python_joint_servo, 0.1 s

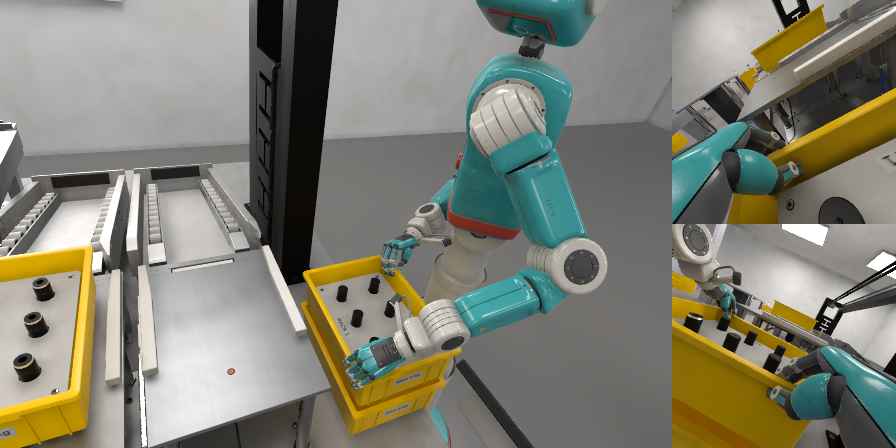R joints 1 20 -72 94 -55 -4 93, 135 118 169, -6 67 -74, 69 56 46, 0, tips 9 26 81, 14 35 83, 2 34 82, -9 32 81, -15 35 72. L joints -45 10 34 101 42 -13 21, 142 362 159, 45 -8 -89, -54 -81 -20, 1, tips 9 -24 82, 14 -36 82, 1 -33 82, -8 -35 80, -19 -46 72. Torso joints 470. Camera 84 763 700, 24 -79 -56, -92 -36 12
right.servo_j([0.020, 0.357, -1.249, 1.638, -0.956, -0.075, 1.617])
right.gripper.move(0.000)
right.move_thumb(0.009, 0.026, 0.081)
right.move_index(0.014, 0.035, 0.083)
right.move_middle(0.002, 0.034, 0.082)
right.move_ring(-0.009, 0.032, 0.081)
right.move_little(-0.015, 0.035, 0.072)
left.servo_j([-0.783, 0.177, 0.600, 1.767, 0.741, -0.220, 0.370])
left.gripper.move(0.001)
left.move_thumb(0.009, -0.024, 0.082)
left.move_index(0.014, -0.036, 0.082)
left.move_middle(0.001, -0.033, 0.082)
left.move_ring(-0.008, -0.035, 0.080)
left.move_little(-0.019, -0.046, 0.072)
torso.move(0.470)

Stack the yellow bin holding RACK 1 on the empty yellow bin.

right.servo_j([-0.040, 0.326, -1.166, 1.589, -0.990, -0.003, 1.602])
right.move_thumb(0.019, 0.058, 0.058)
right.move_index(0.012, 0.017, 0.072)
right.move_middle(0.003, 0.026, 0.078)
right.move_ring(-0.007, 0.026, 0.078)
right.move_little(-0.018, 0.030, 0.071)
left.servo_j([-0.771, 0.187, 0.577, 1.719, 0.751, -0.172, 0.364])
left.gripper.move(0.000)
left.move_thumb(0.016, -0.060, 0.055)
left.move_index(0.013, -0.018, 0.073)
left.move_middle(0.003, -0.026, 0.078)
left.move_ring(-0.008, -0.033, 0.079)
left.move_little(-0.019, -0.043, 0.072)
